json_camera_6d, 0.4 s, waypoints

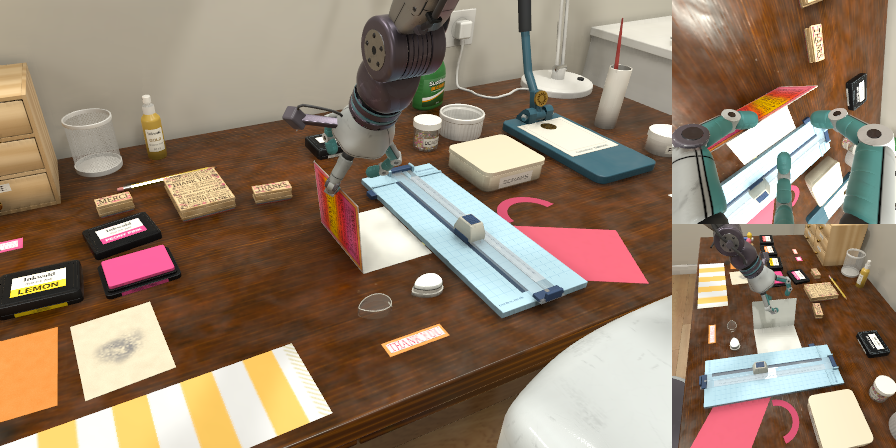R 13 -72 738, -23 46 86, 46 -72 51, 56, tips 0 -34 115, 30 17 115, -30 17 115. Camera 1227, 0 -83 -55
{"arm": {"position": [0.013, -0.072, 0.738], "rotation": [-0.856, -0.516, 0.041, 0.461, -0.724, 0.512], "gripper": 0.056, "thumb": [0.000, -0.034, 0.115], "index": [0.030, 0.017, 0.115], "middle": [-0.030, 0.017, 0.115]}}

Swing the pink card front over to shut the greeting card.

{"arm": {"position": [0.061, -0.072, 0.762], "rotation": [-0.812, -0.581, 0.050, 0.544, -0.724, 0.423], "gripper": 0.056, "thumb": [0.000, -0.035, 0.115], "index": [0.030, 0.017, 0.115], "middle": [-0.030, 0.017, 0.115]}}
